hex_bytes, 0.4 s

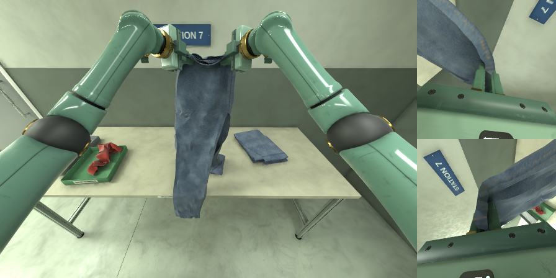R 58 79 583, -47 37 80, 0 91 -42, 9. L -70 76 583, 47 37 80, 0 -91 42, 8. Base. Head 0 37. Camera 1571, 0 61 80, 100 0 0

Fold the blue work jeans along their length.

7C06BF782800800800F497C6947787800800800F06800800800800800
